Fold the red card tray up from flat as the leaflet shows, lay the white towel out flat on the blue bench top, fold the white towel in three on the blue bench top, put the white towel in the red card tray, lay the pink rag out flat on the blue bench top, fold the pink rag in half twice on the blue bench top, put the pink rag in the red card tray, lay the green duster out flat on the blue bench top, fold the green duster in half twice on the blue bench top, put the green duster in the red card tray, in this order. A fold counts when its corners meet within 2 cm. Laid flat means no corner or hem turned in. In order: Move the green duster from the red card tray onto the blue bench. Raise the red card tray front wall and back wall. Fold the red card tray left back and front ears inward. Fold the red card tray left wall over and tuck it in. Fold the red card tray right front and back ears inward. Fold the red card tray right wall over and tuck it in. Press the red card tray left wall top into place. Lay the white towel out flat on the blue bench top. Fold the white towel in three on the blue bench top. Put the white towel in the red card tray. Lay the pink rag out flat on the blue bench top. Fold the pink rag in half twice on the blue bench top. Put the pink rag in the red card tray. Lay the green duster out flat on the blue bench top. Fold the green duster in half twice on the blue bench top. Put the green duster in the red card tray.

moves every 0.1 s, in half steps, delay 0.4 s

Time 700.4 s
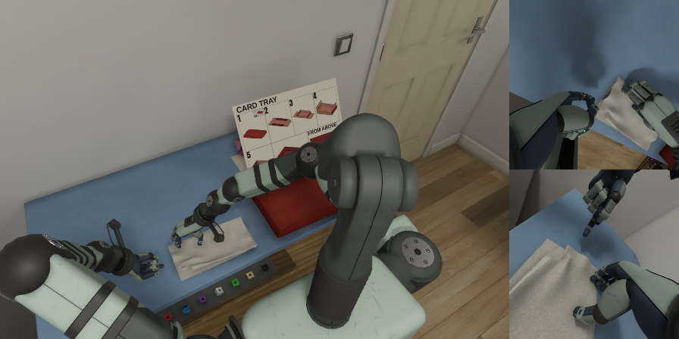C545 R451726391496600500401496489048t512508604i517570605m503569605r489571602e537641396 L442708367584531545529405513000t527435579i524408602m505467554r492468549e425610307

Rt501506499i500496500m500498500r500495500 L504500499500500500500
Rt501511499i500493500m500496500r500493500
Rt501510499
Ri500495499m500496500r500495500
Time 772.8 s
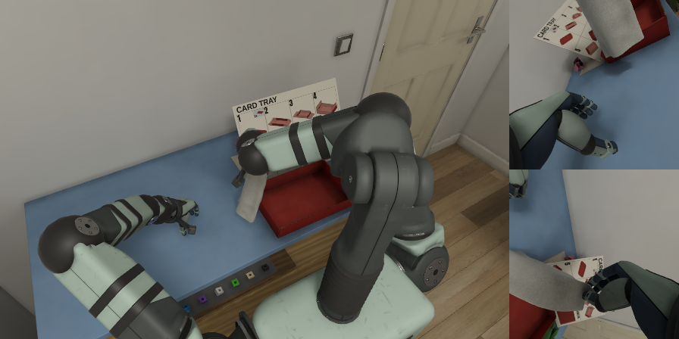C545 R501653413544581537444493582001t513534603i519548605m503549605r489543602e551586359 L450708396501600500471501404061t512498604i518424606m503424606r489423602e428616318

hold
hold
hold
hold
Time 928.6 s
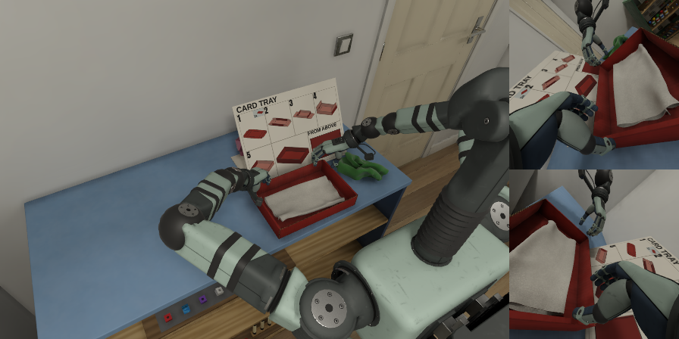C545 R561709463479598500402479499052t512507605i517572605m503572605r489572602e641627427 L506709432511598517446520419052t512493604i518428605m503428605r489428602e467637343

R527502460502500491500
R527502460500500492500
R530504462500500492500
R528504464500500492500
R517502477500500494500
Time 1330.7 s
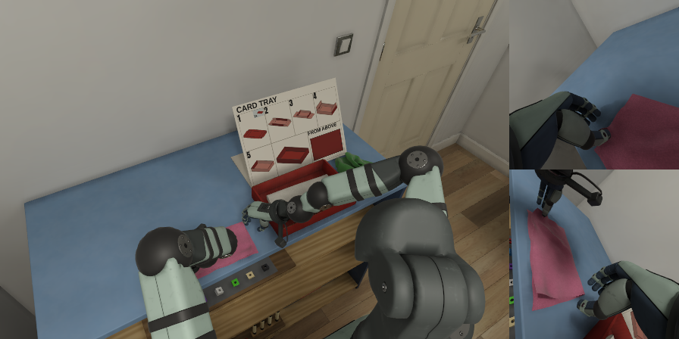C545 R500709397483598515413478545028t513519605i518560605m504559605r489560602e590629378 L443721365492596525598504519026t513480605i518441605m503441605r489440602e464625321

L499488478
L499486478500502500500
L498480482498510499500
L497474486494520500500
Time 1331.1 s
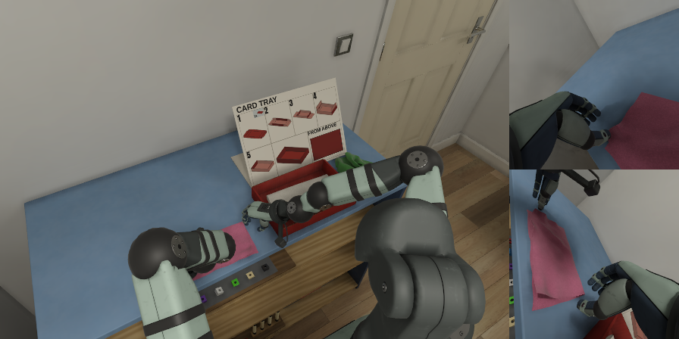C545 R500709397483598515413478545028t513519605i518560605m504559605r489560602e590629378 L442720360492596525598504519026t513480605i518441605m503441605r489440602e462622318

L495472489494524500500
L495474489494522500500
L498484492496514499500
hold
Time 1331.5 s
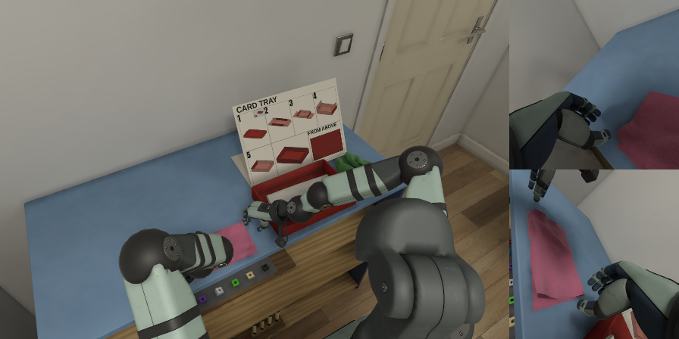C545 R500709397483598515413478545028t513519605i518560605m504559605r489560602e590629378 L442716357493597524599503513026t513480605i518441605m503441605r489440602e460617314

hold
hold
hold
R481504499503488503500i500499500 L502498508499514504500
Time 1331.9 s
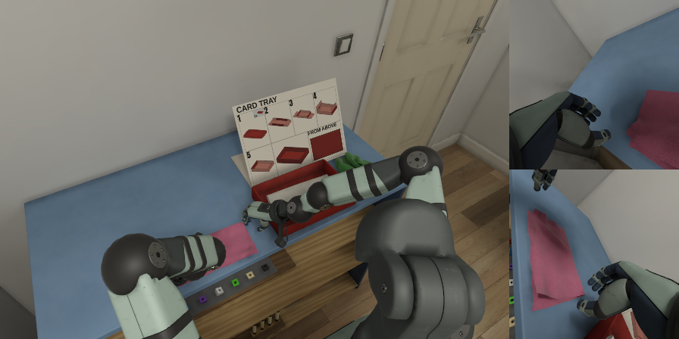C545 R500709397483598515413478545028t513519605i518560605m504559605r489560602e590629378 L441712355497598521600503500026t513480605i518441605m503441605r489440602e458614310

R463508499506476507500t500501500r500499500 L504496517497528511500
R456514497508472506500 L505496519497532511500
R455518495508470506500 L505496519497532511500
R457522494509470510500 L504496517497532511500
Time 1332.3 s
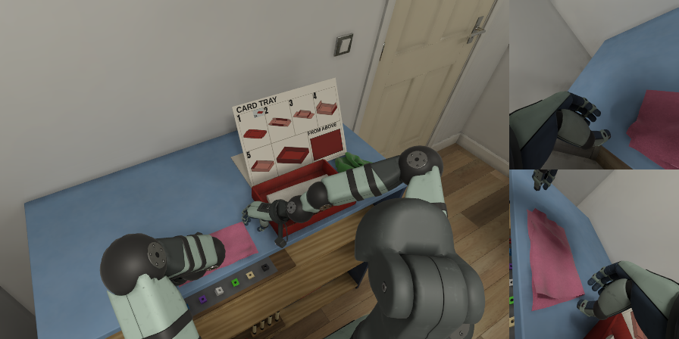C545 R499709397483597515413478543028t513519605i518560605m504559605r489560602e589630378 L442712355497598521600504498026t513480605i518441605m503441605r489440602e459614310

R461526493507472513500 L506494515497532511500
R470536495504484507500 L506494517497534511500
R480542495 L506496517497534511500
R490526494 L504496517497532511500e487504497
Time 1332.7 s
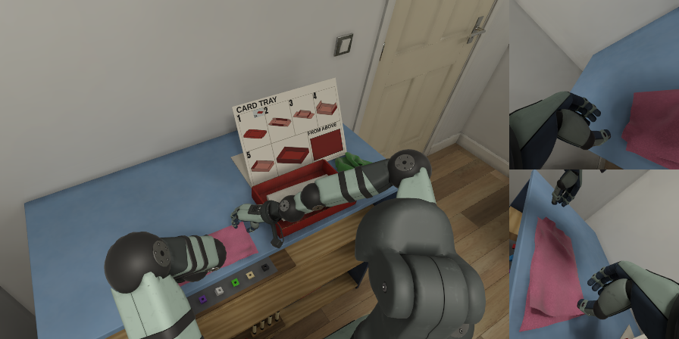C545 R489713397475596515407472522026t513520604i518559605m504559605r489559602e584636381 L442711360493598519596512474026t513480605i518441605m503441605r489440602e460613310

R497508497 L505496521497532511500
L506500523500532510500
L506506525502532510500
L509510527504534509500
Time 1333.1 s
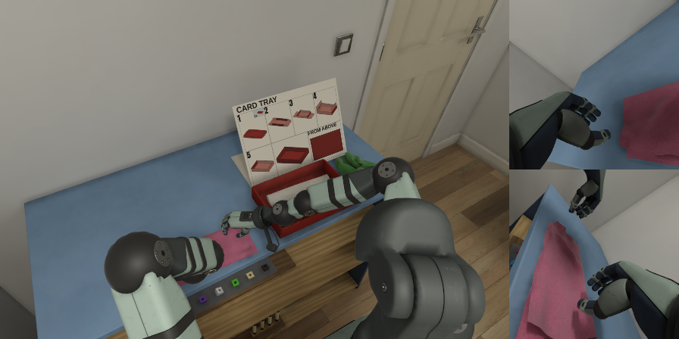C545 R483721396469594515406467512026t513520604i518559605m504559605r489559602e579642383 L444711364489598518585519451026t513480605i518441605m503441605r489440602e459613309

L509514529504534509500
L511512528506532507500
L513510528506532507500
L512514524504534509500
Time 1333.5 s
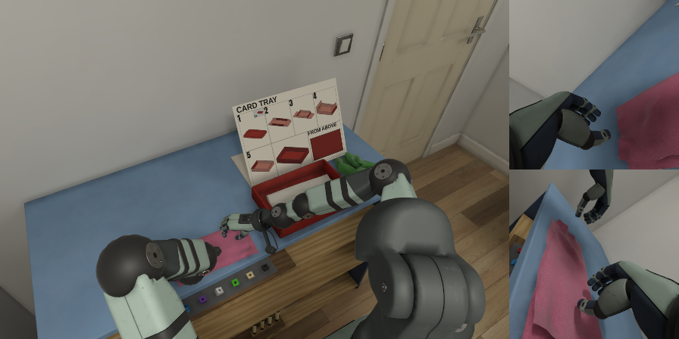C545 R483721396469594515406467512026t513520604i518559605m504559605r489559602e579643383 L445711370486597521568525431026t513480605i518441605m503441605r489440602e456614309

L511520518504530509500
L505528513503518505500
L502532508
L502522501
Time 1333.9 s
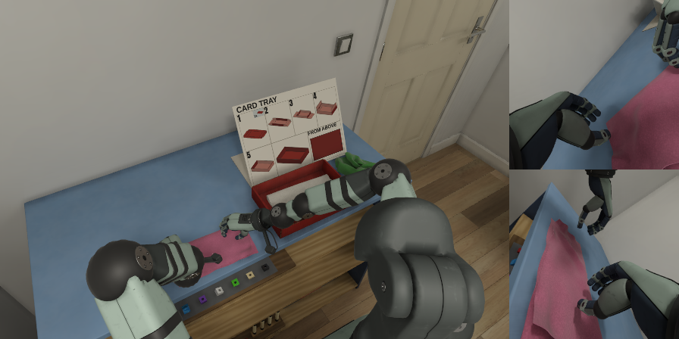C545 R483721396469594515406467512026t513520604i518559605m504559605r489559602e579643383 L447714377486595528547531418026t513480605i518441605m503441605r489440602e452618308

hold
hold
hold
R500506498 L501508498
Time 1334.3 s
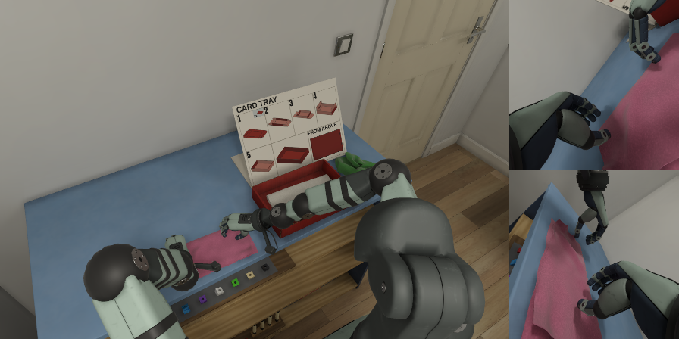C545 R483721396469594515406467512026t513520604i518559605m504559605r489559602e579643383 L448721380486594531537534413026t513480605i518441605m503441605r489440602e450622311

R500514498 L501516498
R500514500 L501516498
R500508500 L501510498
R500506498 L501508498
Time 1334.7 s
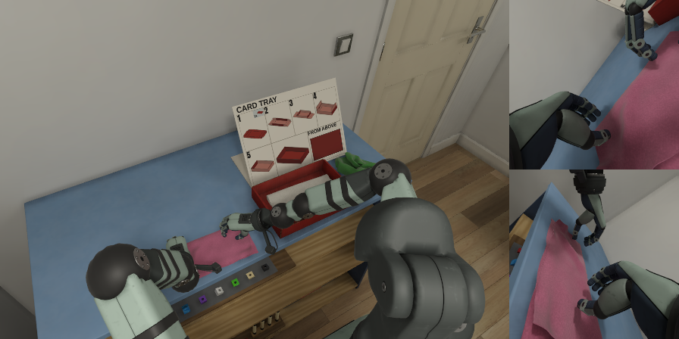C545 R483721396469594515406467512026t513520604i518559605m504559605r489559602e579643383 L448721380486594531537534414026t513480605i518441605m503441605r489440602e450623311

R501504498e500514502 L502506500
R501502498 L500504500
L500504500
Rt500499500 Lt501502500
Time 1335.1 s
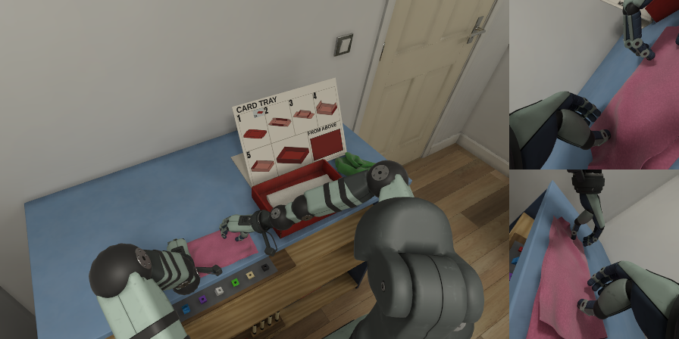C545 R483724397469594515406467512026t513520604i518559605m504559605r489559602e578645383 L448724380486594531537534413026t513480605i518441605m503441605r489440602e450625313

hold
Lt501503501
hold
Lt501504501
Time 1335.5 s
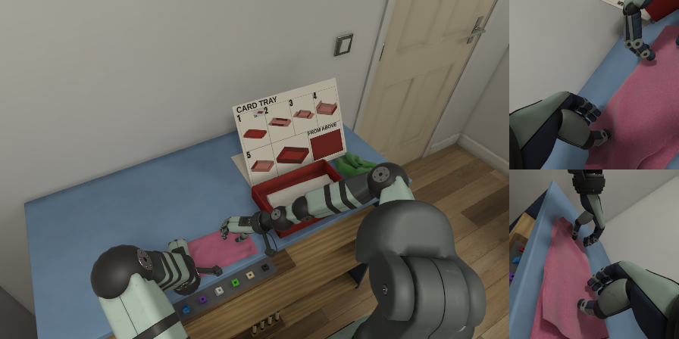C545 R483725396469594515406467512026t513520604i518559605m504559605r489559602e579646383 L448725380486594531537534413025t512479604i518441605m503441605r489440602e450626313

R502502500
hold
Rt500498500 Lt501504501
Lt501504501
Lt501505501
R499500502500498500500t500497501 L503504495500502500500
R495500512500496500500 L506504492500504500500
R492502518502496500500 L508504492500504500500
R491504521502496501500 L510504491500504500500t501506501
R490504519502494501500t499498500 L510504489500504500500
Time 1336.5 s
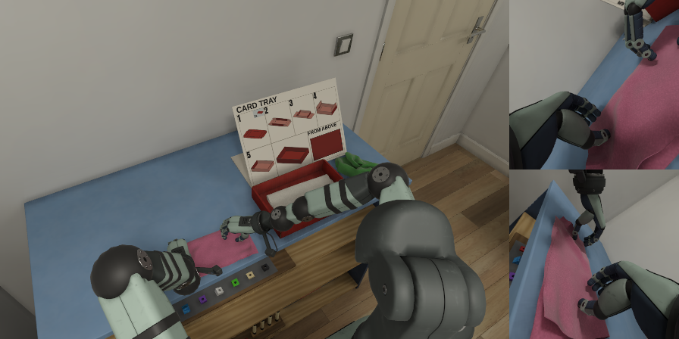C545 R483725396469594515406467512025t513521604i518559605m504559605r489559602e579646383 L448725380486594531537534413025t512479604i518441605m503441605r489440602e450626313

R490502517502494500500 L510504491500506500500t501507501
R488502517502496500500 L512506491
R488502517502496500500t499497501 L512506491500504500500
R490502517504496499500 L515506492498506499500
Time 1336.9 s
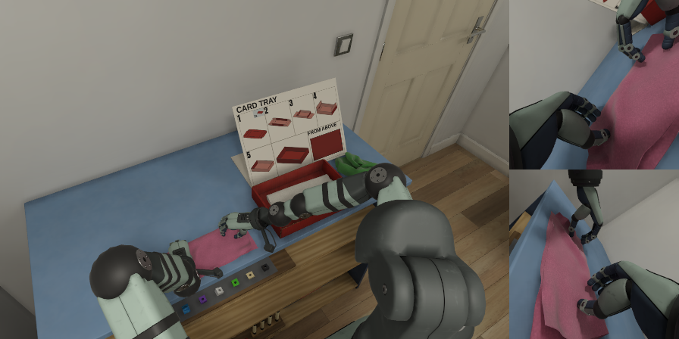C545 R481725400468594515406467509026t513520605i518559605m504559605r489559602e577647383 L450725379487594532534535413025t513479604i518441605m503441605r489440602e450625312

R488502519504496501500t499497501 L513506495498506499500t501508500
R488504519502494501500 L514506497500504500500
R488504519502494500500 L514506497500504500500
R486504520502496500500t499498500 L514506499500506500500t501508501
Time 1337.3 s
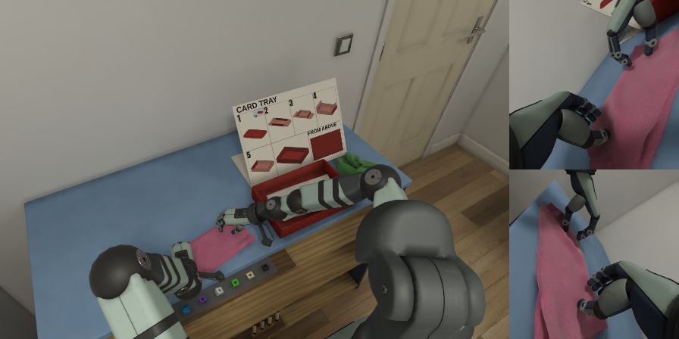C545 R479725404468594515406467505027t513520605i518559605m504559605r489559602e574648383 L452725378488594533531535412025t512479604i518441605m503441605r489440602e450625312

R484504520502496500500 L513506501500506500500
R483504521502496500500t498498500 L513506503
R483504521502496501500 L513506503498504499500
R482504519502494501500 L515508502498506499500
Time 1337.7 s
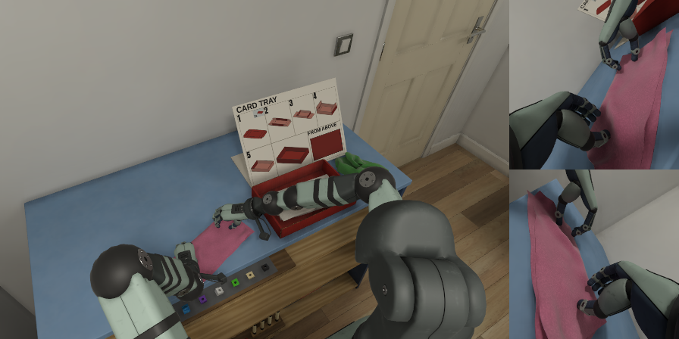C545 R476724409468593516406467501027t513520605i518559605m504559605r489559602e571649383 L455725378489594533528535410026t512480604i518441605m503441605r489440602e451624312

R482504517 L516506504500506500500t502506502
R484504517502496500500 L517506504500506500500
R484504517502494500500t499497500 L517506504
R489504513502496501500 L513508501500504500500
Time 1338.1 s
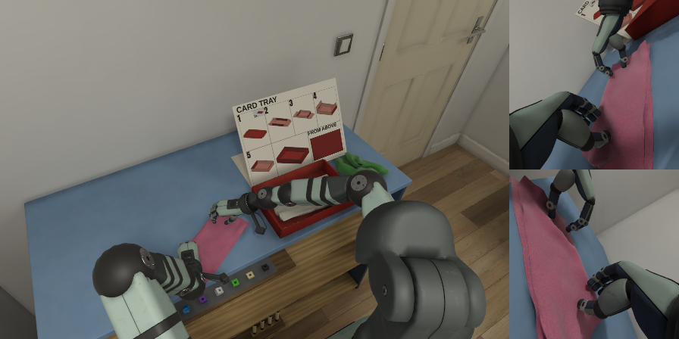C545 R472725413467593516406467497026t513520605i518559605m504559605r489559602e566652382 L457725379491594533525534409027t512481604i518441605m503441605r489440602e451624313

R495504505 Lt503505501
L503508497
Lt504506500
hold
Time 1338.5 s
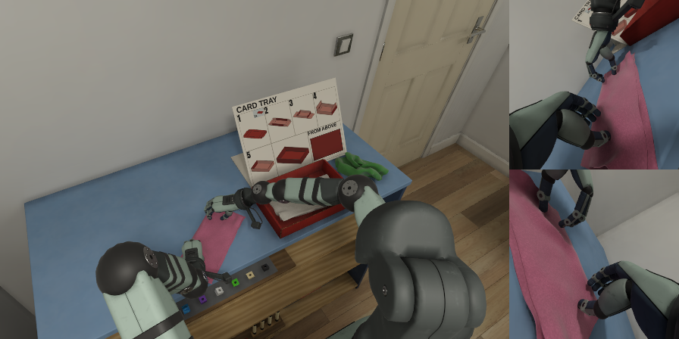C545 R469725417467593516406467493026t512520604i518559605m504559605r489559602e562655381 L460724380492594534522535409027t512481605i518441605m503441605r489440602e453624314

Rt500497500
hold
R497504503500498500500 L508506500
R489504507502496500500t500497501 L515506500500502498500t502505501
R485504508502496500500 L517506502500504498500t502505501
R485506506502496501500 L519506501500506500500
